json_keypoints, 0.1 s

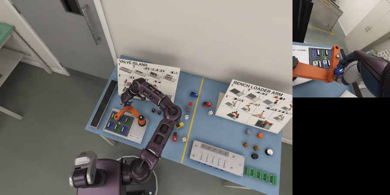R 489 -88 989, 0 0 -100, -33 94 0, 21, tips 13 22 104, 20 54 105, 5 56 105, -8 34 54, -18 33 48. Base. Camera 35 -217 2076, 41 1 -91, -6 -100 -3
{"arm": {"points": [489.1, -88.1, 1108.6, 495.7, -107.1, 988.6, 482.3, -68.6, 988.7], "thumb": [12.7, 21.6, 104.3], "index": [20.3, 54.2, 105.1], "middle": [5.2, 55.8, 105.0], "ring": [-7.9, 34.2, 53.6], "little": [-17.6, 32.9, 48.3]}, "base": [0.0, 0.0, 0.000]}

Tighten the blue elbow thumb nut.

{"arm": {"points": [489.6, -87.7, 1109.2, 491.8, -99.9, 989.2, 486.9, -74.8, 989.3], "thumb": [13.7, 37.9, 99.5], "index": [19.2, 45.2, 102.3], "middle": [4.6, 47.3, 101.5], "ring": [-8.0, 34.2, 52.3], "little": [-16.6, 32.9, 46.5]}, "base": [0.0, -0.1, 0.000]}
